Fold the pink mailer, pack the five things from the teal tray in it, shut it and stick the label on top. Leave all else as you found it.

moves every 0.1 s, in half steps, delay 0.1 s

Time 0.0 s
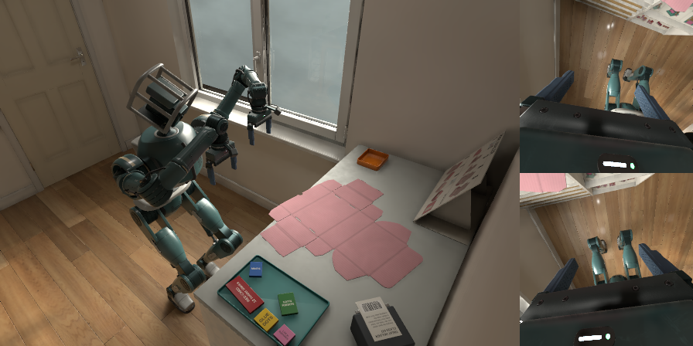C536 R462684500500600501439500421110e417658448 L498681561500600500440500420110e481636634

hold
R500496500 L500498500
R500488500e500488500 L500488500e500488500
R500478500e500476500 L500476500e500476500
R500468500e500466500 L500466500e500464500
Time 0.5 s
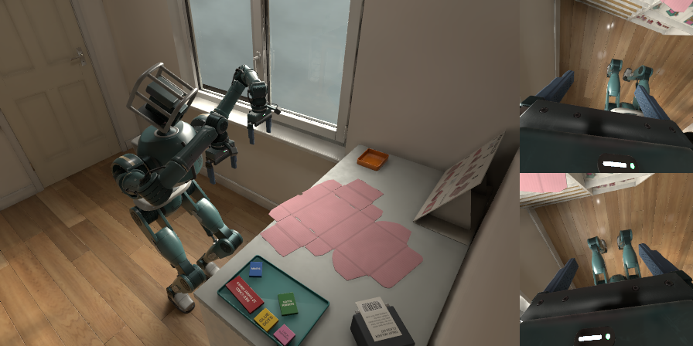C536 R462682500500600501439500421110e417657448 L498679561500600500440500420110e481635634

R500458500e500460500 L500460500e500460500
R500448500e500454502 L500450500e498456499
R500450500e500454502 L500450500e498456499
R500456500e500456502 L500454500e500458500
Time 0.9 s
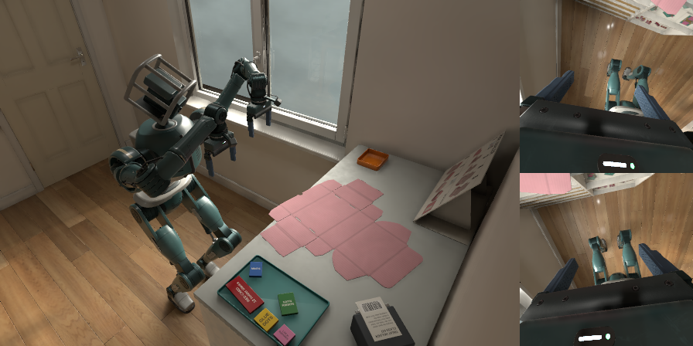C536 R462672500500600501439500421110e417648448 L498669561500600500440500420110e481626634

R500460500e500458500 L500458500e500460500
R500458500e500460500 L500460500e500460500
R500460500e500460500 L500460500e500460500
R500460500e500460500 L500460500e500458500
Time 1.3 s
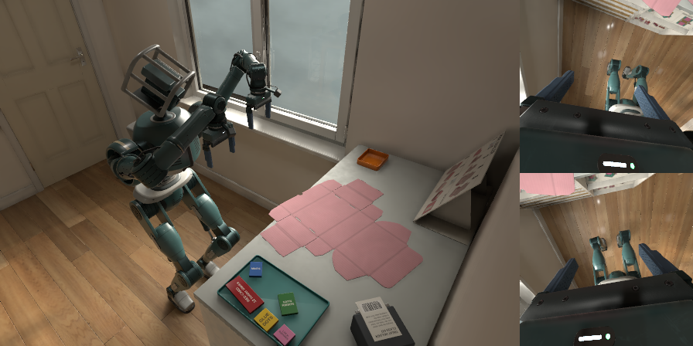C536 R462663500500600501439500421110e417639448 L498660561500600500440500420110e481618634

R500462500e500460500 L500460500e500458500
R500460500e500460500 L500460500e500458500
R500458500e500458500 L500458500e500458500
R500458500e500458500 L500458500e500458500
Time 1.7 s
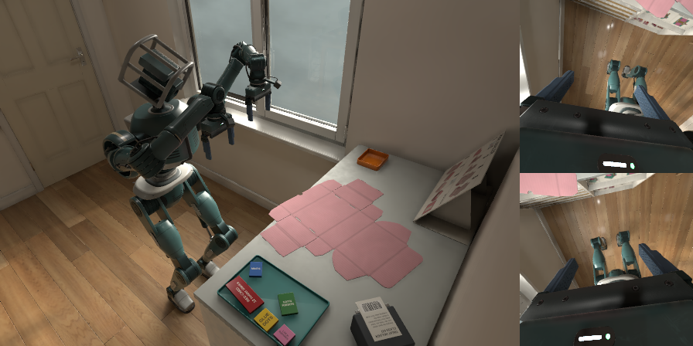C536 R462653500500600501439500421110e417628448 L498650561500600500440500420110e481606634

R500458500e500458500 L500458500e500458500
R500460500e500460500 L500460500e500460500
R500462500e500460500 L500462500e502460500
R500460500e500458500 L500460500e500458500
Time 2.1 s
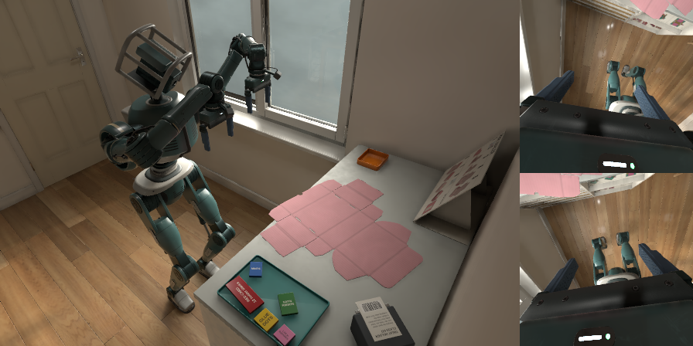C536 R462645500500600501439500421110e417621448 L498643561500600500440500420110e481600634

R500458500e500458500 L500458500e500458500
R500458500e500460500 L500458500e500460500
R500464500e500462500 L500464500e502462500
R500472500e499466496 L500472500e502464501
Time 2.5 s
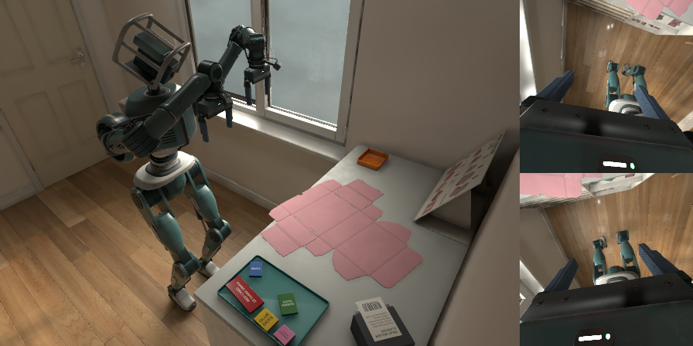C536 R462637500500600501439500421110e417613448 L498634561501600500440500420110e481591634

R500484500e499478496 L500484500e502476501
hold
hold
hold
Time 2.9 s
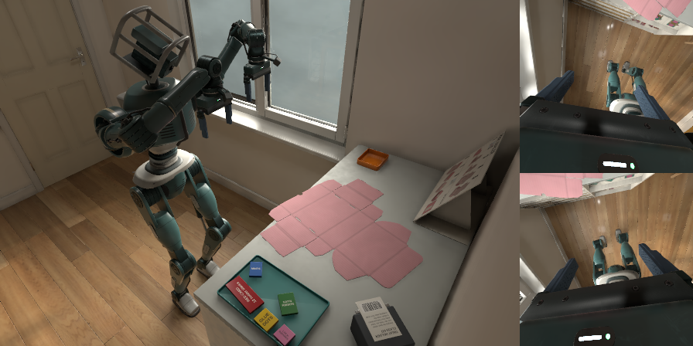C536 R462634500500600501439500421110e417608448 L498631561501600500440500420110e481586634

hold
hold
hold
L500500498496496501500
L500502494493490504500
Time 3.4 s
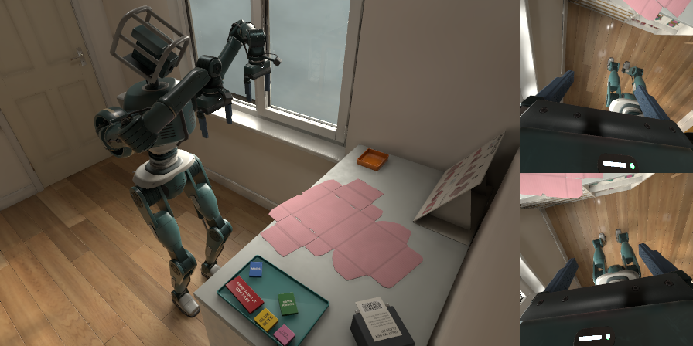C536 R462634500500600501439500421110e417608448 L498631561500600499440500420110e481586634

L499502490485484508500
L500500484478476512500
L501498479473470517500e498520525
L501494473467462523500e497524528
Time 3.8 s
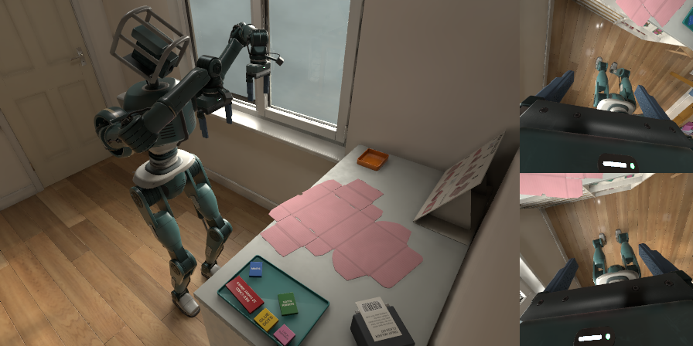C536 R462634500500600501439500421110e417608448 L498631558495599487452486413110e482589637

L504490466462454528500e500534533
L507482461457446535500e503542536
L512472458453442543500e503550538
L518464456450440554500e505558538
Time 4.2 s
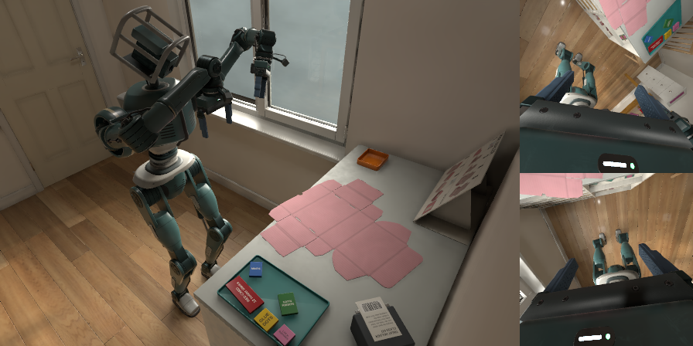C536 R462634500500600501439500421110e417608448 L499628551483588455492453412110e482595643

L527454458448438565500e507564535
R500500500 L538444462447436575500e508570533
L549436467445438586500e511576528
L562432474444442599500e516584521
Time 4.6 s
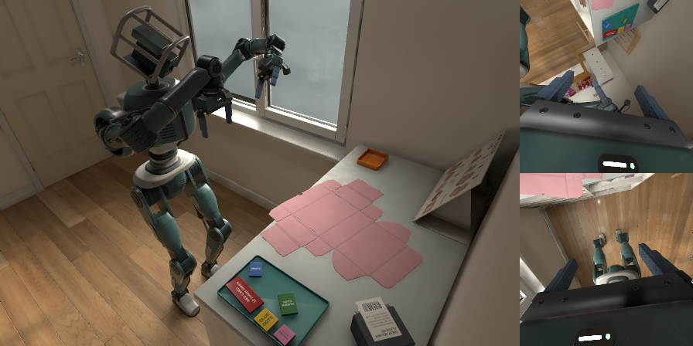C536 R462634500500600501439500421110e417608448 L506618542478551417557438447110e483608651

L576434483443446609500e516588515
L589442492445454617500e520592505
L600454497443464626500
L609472499443474632500
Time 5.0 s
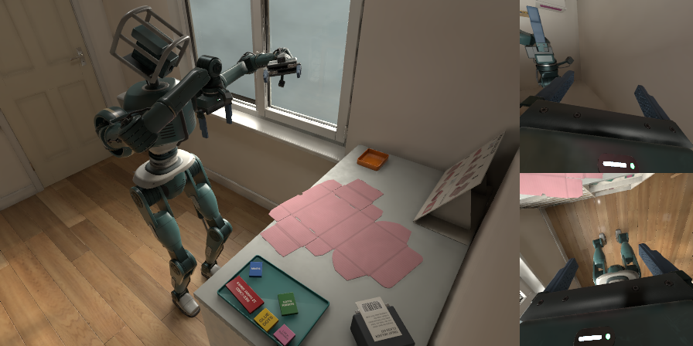C536 R462634500500600501439500421110e417608448 L523604539494498400600496494110e487627654

L613496498444482636500
L613520492444490640500
L606546479446496639500
L596570465450500636500
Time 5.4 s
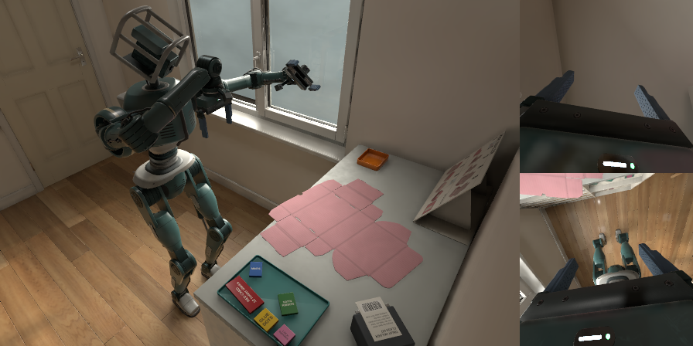C536 R462634500500600501439500421110e417608448 L549607538531466411546587482110e494649647

L582596448454502635500
L566618434460500634500e531560434
L544632427468498626500e527548435
L525638426477494615500e525540434
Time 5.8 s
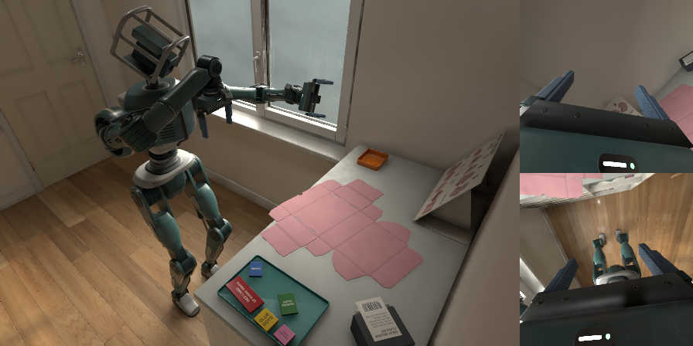C536 R462634500500600500439500421110e417608448 L563627527556480419467584457110e499660637

L504644427489492604500e521532437
L490642435498490591500e518524442
L479636448505488579500e514518449
L469628458512486571500e513512453
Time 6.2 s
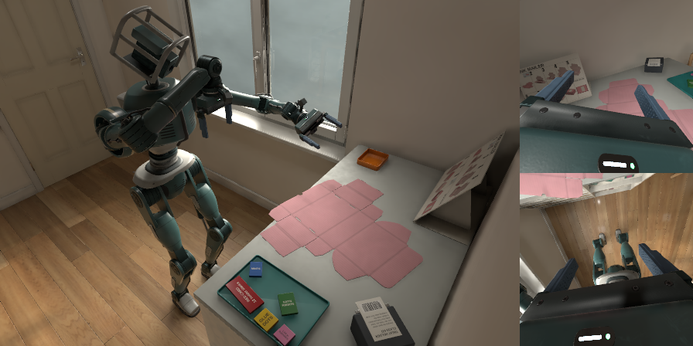C536 R462634500500600501439500421110e417608448 L563657512562519424424538447110e504667623

L461616469516486562500e512510456
L459602477519488551500e509508461
L459588484519490543500e508506465
L463572491517490535500e505504472
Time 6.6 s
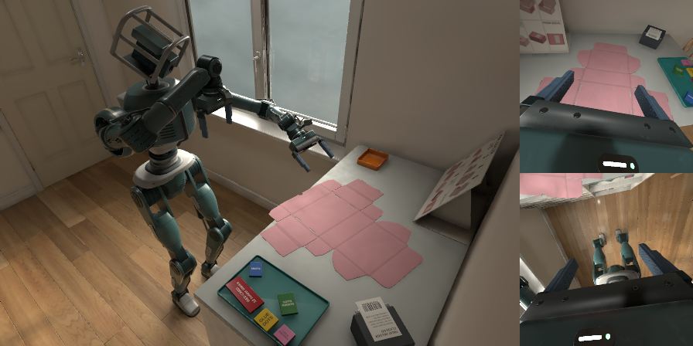C536 R462634500500600501439500421110e417608448 L555681506554552434419510442110e506670614

L466558496515492527500e504502476
L473544499514494521500e503500481
L479532499510496516500e502502485
L487520499506498509500e502500491
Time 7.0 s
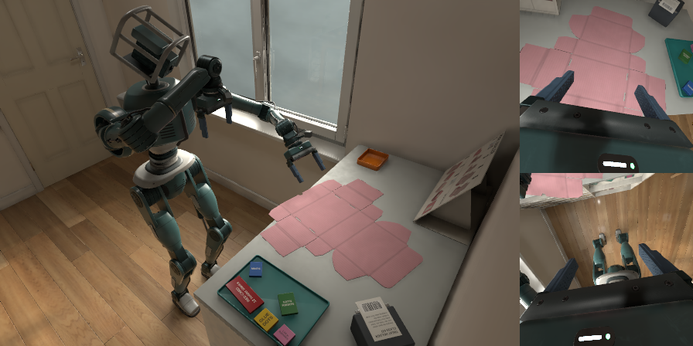C536 R462634500500600501439500421110e417608448 L547693505545569444422500437110e507671608

hold
L498502500502500501500
hold
L500500500500500500500
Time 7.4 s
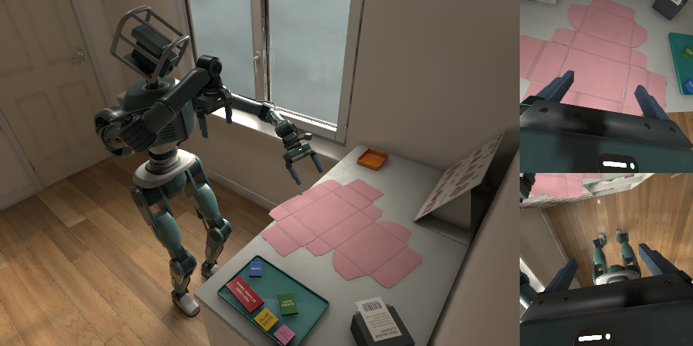C536 R462634500500600501439500421110e417608448 L547694505545571445422500437110e507671607

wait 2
R501502504502502500500
R503504512508504500500
R505506519512506499500
R504508526518508498500
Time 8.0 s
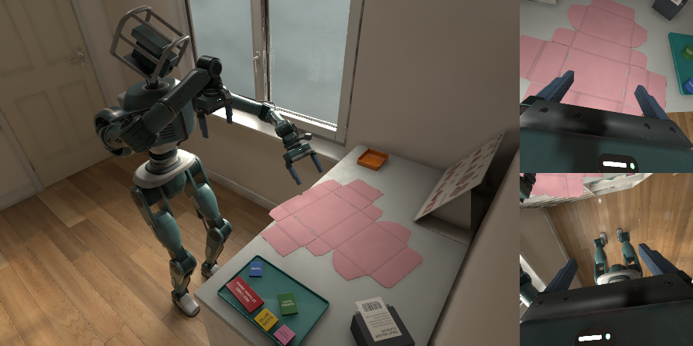C536 R463634501500600503438502422110e417608448 L547694505545571445422500437110e507671607

R506508533522512499500e498514492
R508508539527514499500e498514492
R510506547533518500500e498518490
R509504553538520503500e499526488
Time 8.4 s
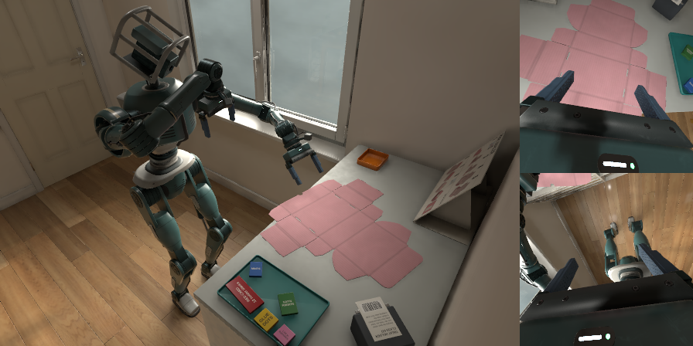C536 R464636508502598518432515428110e417611446 L547694505545571445422500437110e507671607

R508498558543524506500e499528488
R509490562548528509500e499530488
R512482563552530512500e497532486
R514474564555532515500e497536486
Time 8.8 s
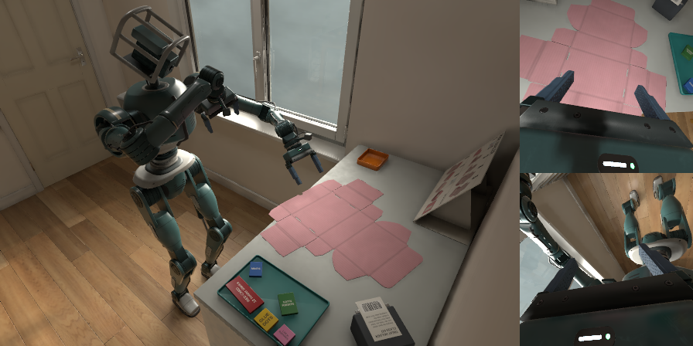C536 R466635520504588547420531449110e417617444 L547694505545571445422500437110e507671607

R516462562561536520500e494540485
R518452555564538525500e492544484
R522442546568538532500e492544485
R527434534571538538500e490546486
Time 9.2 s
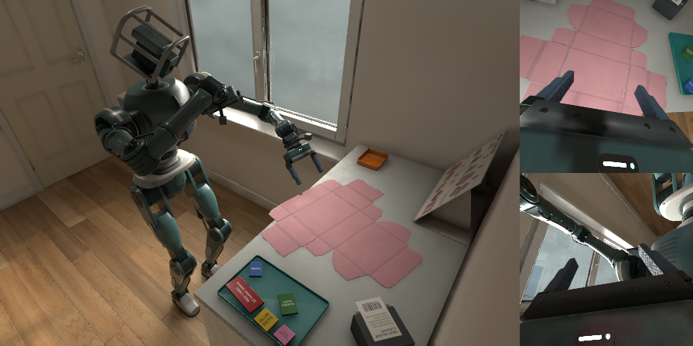C536 R470628533510562578406533486110e416624441 L547694505545571445422500437110e507671607

R534428522575538543500e491548488
R540424504578538546500e489550488
R546424486581538552500e484550487
R553430466584536555500
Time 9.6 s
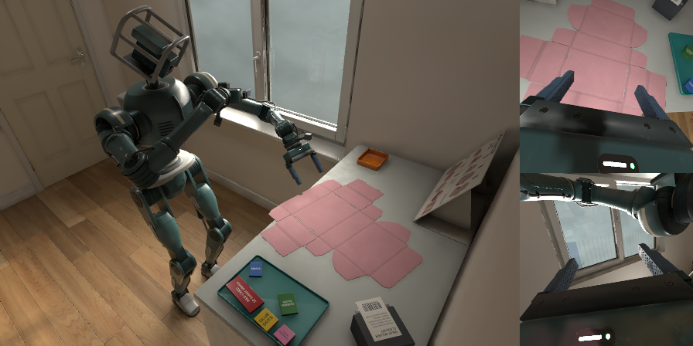C536 R478611537526512596404492527110e413636438 L547694505545571445422500437110e507671607

R559438446585532557500
R564448426589532560500
R566464409592530561500
R568484392591528559500
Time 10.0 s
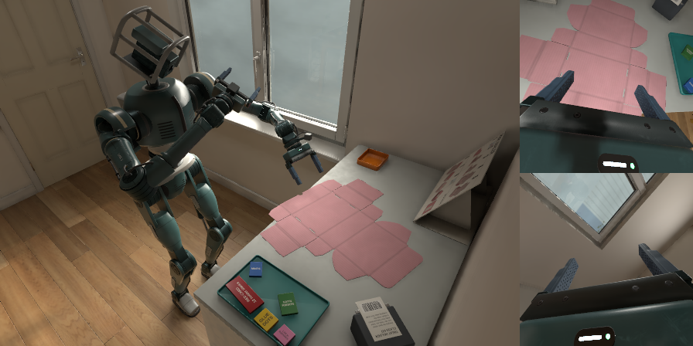C536 R489600527548475584423442527110e410644437 L547694505545571445422500437110e507671607

R565506382591526558500
R561530375593528557500e477550500
R550552372592528553500e475546500
R541572370593530551500e473542499
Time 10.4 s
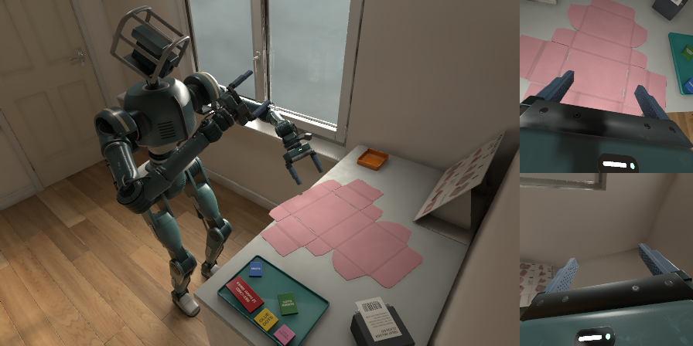C536 R503600502578457546459410486110e405654436 L547694505545571445422500437110e507671607

R530590375590530547500e473542501
R517608378588534546500e474540502
R501618390583536541500e474538502
R489626400578538538500e474534504
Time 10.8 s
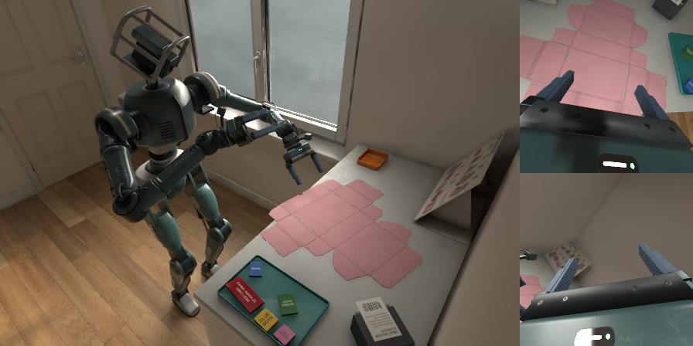C536 R510619475596473501481427434110e399663436 L547694505545571445422500437110e507671607

R476630411573538535500e474532504
R462630421568540534500e472530505
R450628434562540532500e475528506
R444620448555540529500e477524506
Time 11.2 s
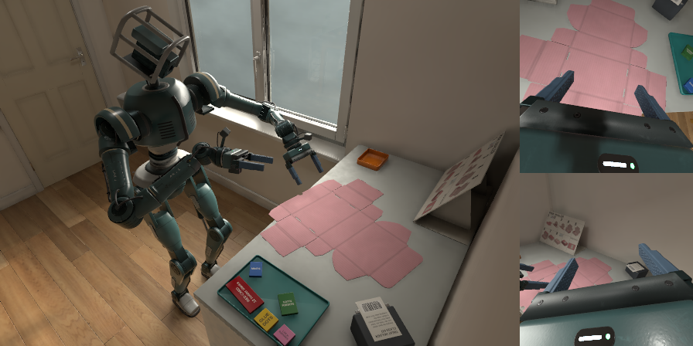C536 R504647456595508468473466410110e393671437 L547694505545571445422500437110e507671607

R438612458548542527500e479522505
R434600467541540525500e481518505
R433592473537538524500e483516504
R433582480533536523500e484516504
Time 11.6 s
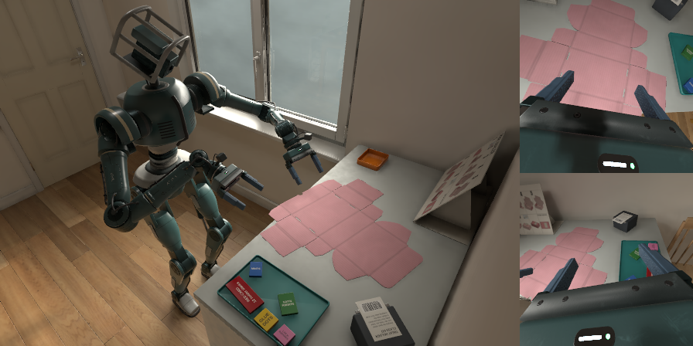C536 R491671446578541452451492413110e388675438 L547694505545571445422500437110e507671607

R439568487526532520500e486512503
R442556492521528517500e486510503
R447548493518524516500e486510503
R455538495514520513500e490508502
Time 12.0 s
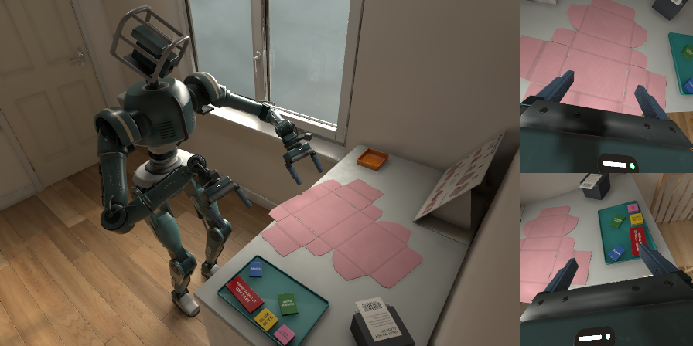C536 R478687443558561446432500427110e384678438 L547694505545571445422500437110e507671607

R466530496511516510500
R475520500506512507500
R484510500503508505500
R494504500
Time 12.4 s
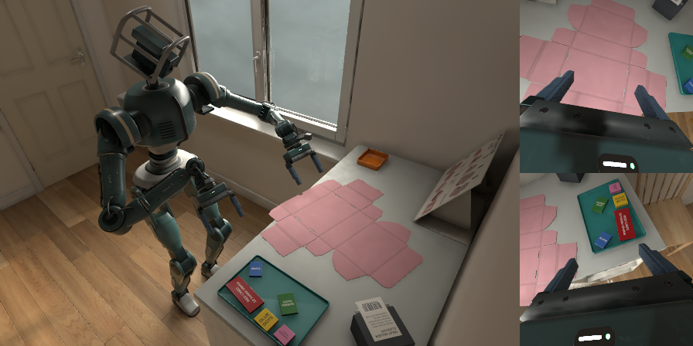C536 R470693442546570445423500436110e382680439 L547694505545571445422500437110e507671607

hold
hold
hold
B501502500
B504506499
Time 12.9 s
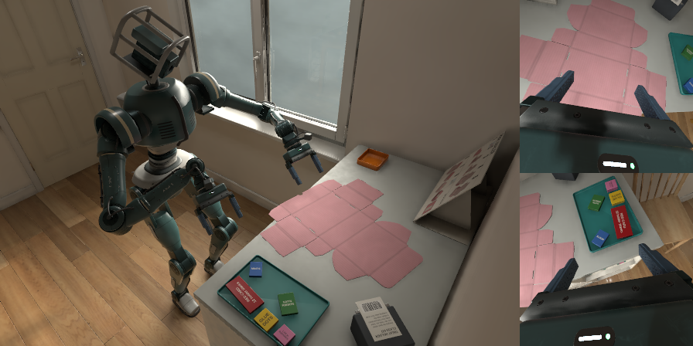C536 R469694442545571445422500437110e382680439 L547694505545571445422500437110e507671607

B508511498
B511516498
B514521497
B517526496
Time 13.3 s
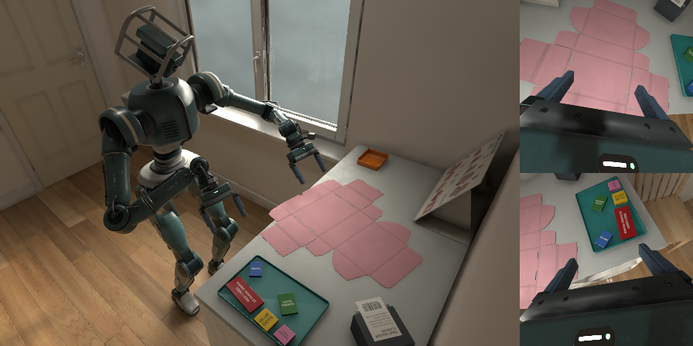C536 R473694444544571445422500437110e387680441 L551694506544571445422500437110e512671608

B520530496
B521533496
B523534495
B524536495
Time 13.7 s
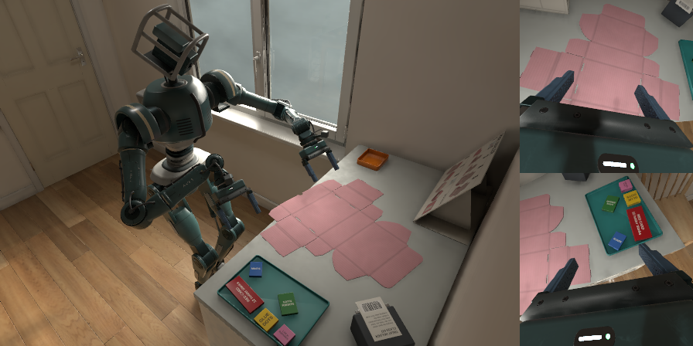C536 R486694448544571444421500438110e399680446 L565694510544571444421500438110e527671612

B525537495
B525537495
B524536495
B522534495
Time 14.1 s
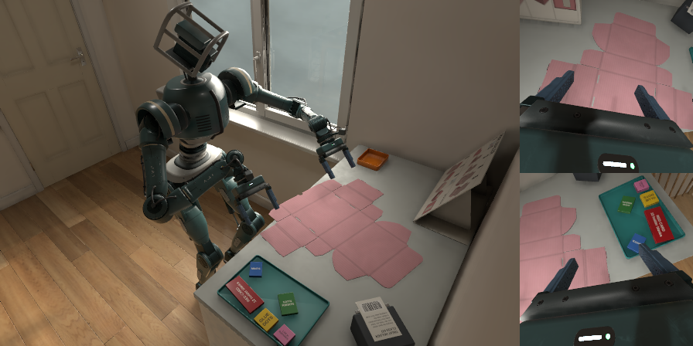C536 R505694453543571443420500440110e419680453 L584694514543571444420500440110e550671617

B521532495
B519528496
B517525496
B513520497
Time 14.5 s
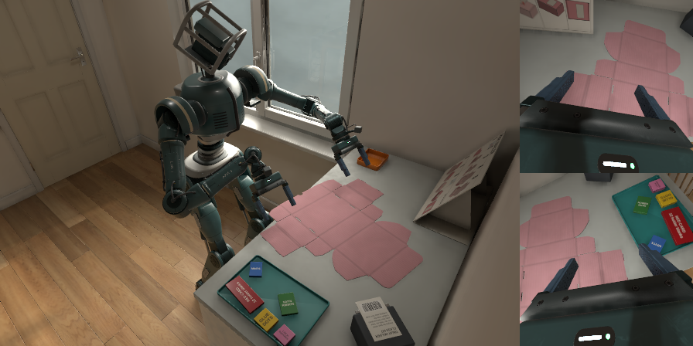C536 R517694456542571443420500441110e430680457 L597694516542571443420500441110e562671619

R498500501 B510516498
B507511499
hold
hold
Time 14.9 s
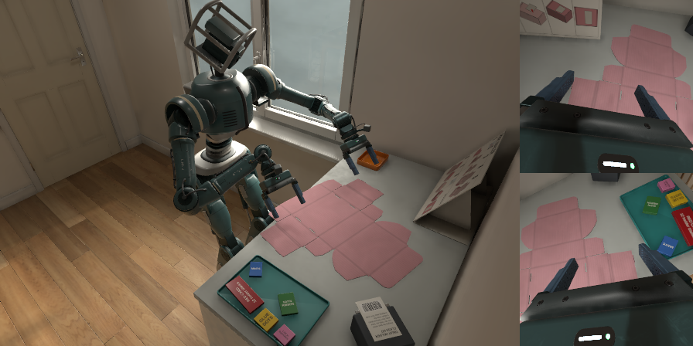C536 R524694459542571443419500441110e437680460 L605694518542571443419500441110e570671621

hold
hold
hold
hold
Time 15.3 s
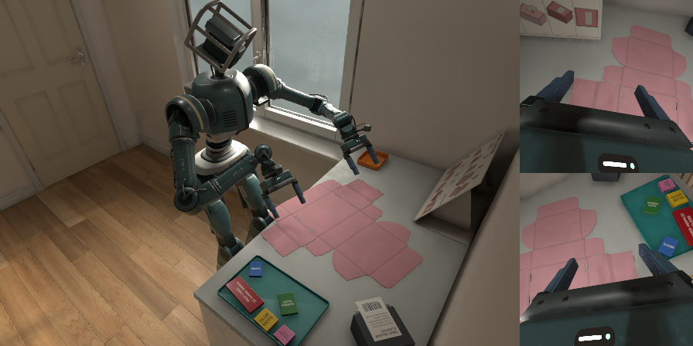C536 R524694459542570443419500441110e437680460 L605694517542571443419500441110e570671621

hold
E496502
E477512
E448527
E424539
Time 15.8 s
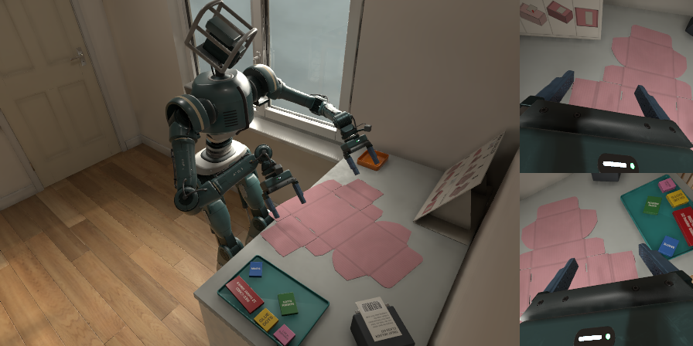C536 R524694459542571443419500441110e437680460 L605694518542571443419500441110e571671621

E417543
E434534
hold
hold
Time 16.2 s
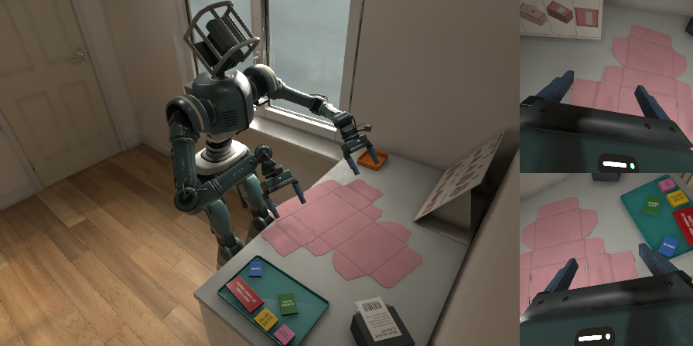C536 R524694459542571443419500441110e437680460 L605694517542571443419500441110e571671621

hold
hold
hold
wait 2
R507518489505500503460 L509518492505500503460
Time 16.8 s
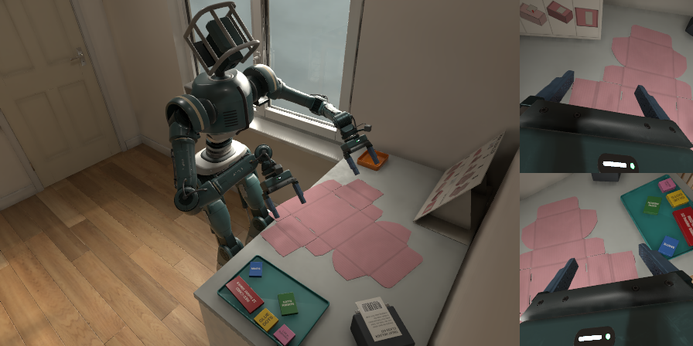C536 R524694459542571443419500441110e437680460 L605694517542571443419500441110e571671621

R513536478509500508460 L518536485511500507460
R517546473512500508460 L522544479512500508460
R516544476512500508460 L520542481509500508460
R515542477512500508460 L520542483509500508460
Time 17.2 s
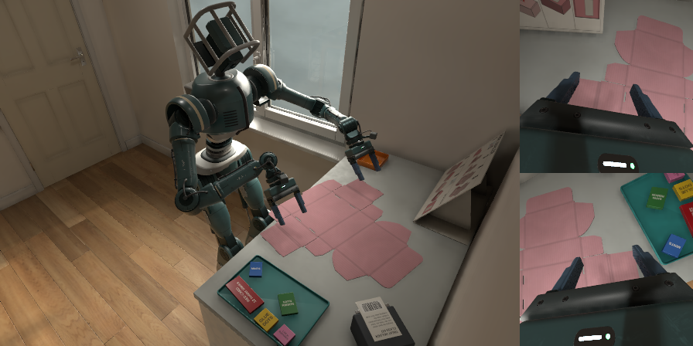C536 R527701454538576448419500441085e437681460 L608702514538576448419500441087e571672616

R515542477512500508460 L520542483512500508460
R516544476512500508460 L521542482512500508460
R515544477511500509460 L520542481512500508460
R513542478509500508460 L520542483512500508460
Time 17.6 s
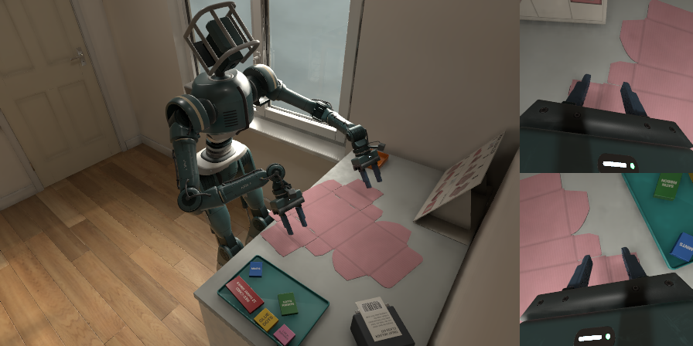C536 R530712449532584455419500442045e440682462 L613712510532584455419500441046e570672605

R513544478511500507460 L518542485511500507460
R512546480512500508465 L515544487511500507463
R512546483512500508500 L514546486511500507500
R508540488509500508500 L509540489511500507500
